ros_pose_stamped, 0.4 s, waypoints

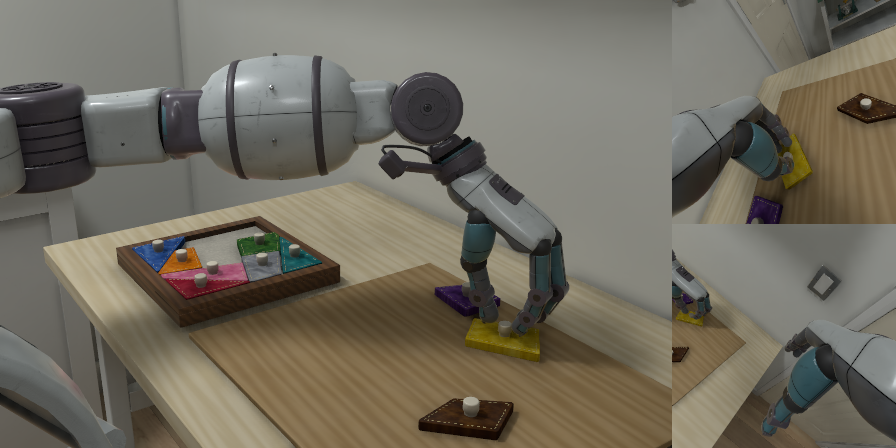R 594 -429 289, 0 0 -100, 99 -17 0, 119, tips 21 -13 152, 30 130 154, 6 130 155. L 836 -110 50, 0 0 -100, -17 99 0, 18, tips 22 -39 153, 33 -78 155, 9 -77 155. Base. Camera 60 -452 476, 74 57 -36, 60 -80 -1
right_pose: {position: {x: 0.5944, y: -0.4286, z: 0.2889}, orientation: {x: 0.765, y: 0.644, z: 0.000, w: 0.001}}
right_gripper: {position: 0.1190}
right_thumb: {thumb_x: 0.0213, thumb_y: -0.0135, thumb_z: 0.1519}
right_index: {index_x: 0.0299, index_y: 0.1296, index_z: 0.1536}
right_middle: {middle_x: 0.0058, middle_y: 0.1303, middle_z: 0.1545}
left_pose: {position: {x: 0.8356, y: -0.1102, z: 0.0503}, orientation: {x: -0.085, y: 0.996, z: 0.000, w: 0.000}}
left_gripper: {position: 0.0184}
left_thumb: {thumb_x: 0.0218, thumb_y: -0.0389, thumb_z: 0.1534}
left_index: {index_x: 0.0334, index_y: -0.0780, index_z: 0.1548}
left_middle: {middle_x: 0.0090, middle_y: -0.0774, middle_z: 0.1551}
base: {forward: 0.0000, left: 0.0000, turn_left: 0.000}

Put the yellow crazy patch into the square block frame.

right_pose: {position: {x: 0.5950, y: -0.4282, z: 0.2886}, orientation: {x: 0.765, y: 0.644, z: 0.000, w: 0.001}}
right_thumb: {thumb_x: 0.0213, thumb_y: -0.0134, thumb_z: 0.1520}
left_pose: {position: {x: 0.8359, y: -0.1102, z: 0.0407}, orientation: {x: -0.092, y: 0.996, z: 0.000, w: 0.002}}
left_gripper: {position: 0.0029}
left_thumb: {thumb_x: 0.0209, thumb_y: -0.0462, thumb_z: 0.1535}
left_index: {index_x: 0.0334, index_y: -0.0688, index_z: 0.1548}
left_middle: {middle_x: 0.0090, middle_y: -0.0676, middle_z: 0.1550}
base: {forward: -0.0001, left: -0.0001, turn_left: 0.000}
